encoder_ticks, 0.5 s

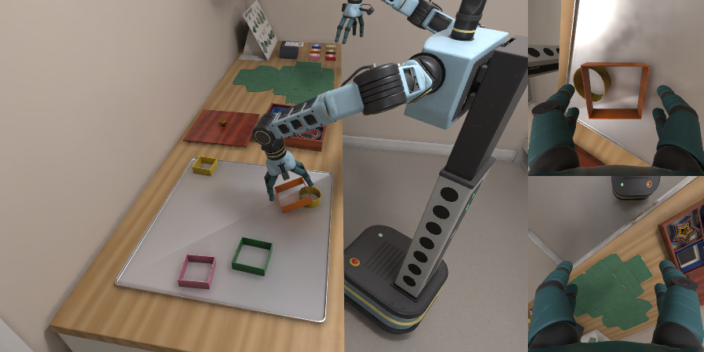R joints 96 30 -68 73 -92 115 134, 540 -179 1161, 0 0 -100, 0 100 0, 112, tips 19 -66 131, 19 66 131, -19 66 131, -19 -66 131. L joints 35 113 -69 100 -62 71 36, 237 532 922, -18 -25 -95, 53 79 -31, 110, tips 18 63 131, 19 -63 131, -19 -63 131, -19 63 131. Torso joints 731. Base. Camera -263 1132 1589, 56 -55 -63, -70 -71 0
3138,2389,1271,2880,997,3355,3568,112,19,-66,131,19,66,131,-19,66,131,-19,-66,131,2448,3337,1258,3188,1347,2852,2462,110,18,63,131,19,-63,131,-19,-63,131,-19,63,131,731,0,0,2048

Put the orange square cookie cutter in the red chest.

3138,2389,1270,2879,997,3355,3568,112,19,-66,131,19,66,131,-19,66,131,-19,-66,131,2444,3332,1251,3193,1346,2838,2470,109,18,63,131,19,-63,131,-19,-63,131,-19,63,131,731,0,0,2048
